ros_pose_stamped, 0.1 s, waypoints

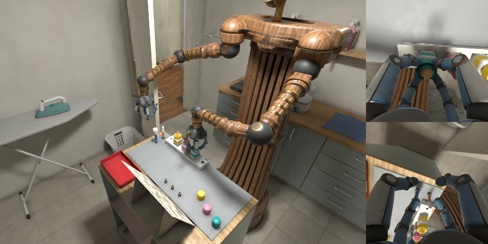R 539 -597 193, 0 0 -100, -92 40 0, 62, tips 0 -41 179, 41 0 178, 0 41 179, -41 0 179. L 460 -144 129, 0 0 -100, 75 -66 0, 43, tips 0 31 179, 32 0 179, 0 -31 179, -31 0 178. Base. Camera 1236 554 1058, -56 -60 -57, -74 67 2
right_pose: {position: {x: 0.5390, y: -0.5973, z: 0.1928}, orientation: {x: -0.548, y: 0.837, z: 0.000, w: 0.002}}
right_gripper: {position: 0.0623}
right_thumb: {thumb_x: 0.0000, thumb_y: -0.0410, thumb_z: 0.1790}
right_index: {index_x: 0.0408, index_y: 0.0002, index_z: 0.1785}
right_middle: {middle_x: 0.0003, middle_y: 0.0409, middle_z: 0.1787}
right_ring: {ring_x: -0.0410, ring_y: 0.0002, ring_z: 0.1791}
left_pose: {position: {x: 0.4599, y: -0.1442, z: 0.1287}, orientation: {x: -0.912, y: -0.410, z: -0.003, w: 0.001}}
left_gripper: {position: 0.0431}
left_thumb: {thumb_x: 0.0000, thumb_y: 0.0312, thumb_z: 0.1787}
left_index: {index_x: 0.0322, index_y: -0.0003, index_z: 0.1789}
left_middle: {middle_x: -0.0004, middle_y: -0.0315, middle_z: 0.1791}
left_ring: {ring_x: -0.0306, ring_y: 0.0004, ring_z: 0.1785}
base: {forward: 0.0000, left: 0.0000, turn_left: 0.000}

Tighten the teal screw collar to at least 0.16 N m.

right_pose: {position: {x: 0.5389, y: -0.5965, z: 0.1934}, orientation: {x: -0.546, y: 0.838, z: 0.000, w: -0.001}}
right_gripper: {position: 0.0613}
right_thumb: {thumb_x: 0.0000, thumb_y: -0.0403, thumb_z: 0.1783}
right_index: {index_x: 0.0412, index_y: -0.0007, index_z: 0.1786}
right_middle: {middle_x: 0.0009, middle_y: 0.0412, middle_z: 0.1780}
right_ring: {ring_x: -0.0411, ring_y: 0.0007, ring_z: 0.1784}
left_pose: {position: {x: 0.4599, y: -0.1440, z: 0.1289}, orientation: {x: -0.955, y: -0.298, z: 0.000, w: -0.001}}
left_gripper: {position: 0.0295}
left_thumb: {thumb_x: 0.0000, thumb_y: 0.0154, thumb_z: 0.1713}
left_index: {index_x: 0.0095, index_y: -0.0001, index_z: 0.1676}
left_middle: {middle_x: -0.0001, middle_y: -0.0073, middle_z: 0.1669}
left_ring: {ring_x: -0.0087, ring_y: 0.0004, ring_z: 0.1673}
base: {forward: -0.0002, left: 0.0005, turn_left: 0.000}
